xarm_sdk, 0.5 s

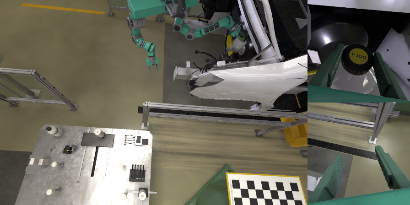R 414 -230 300, 50 0 -87, 0 -100 0, 62. L 471 670 496, 73 58 -37, 62 -78 0, 57. Base. Camera 1146 -644 1562, -32 21 -92, 38 92 8
right.set_servo_cartesian([413.5, -230.1, 299.6, -179.9, -29.9, 0.0])
right.set_gripper_position(509)
left.set_servo_cartesian([471.0, 669.9, 495.9, 179.8, -68.3, 38.8])
left.set_gripper_position(462)
base.move(0.0, 0.0, 0.0)

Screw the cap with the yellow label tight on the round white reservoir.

right.set_servo_cartesian([412.9, -230.1, 299.4, -179.9, -29.9, 0.0])
left.set_servo_cartesian([470.8, 668.6, 494.8, 179.9, -68.2, 35.5])
left.set_gripper_position(618)
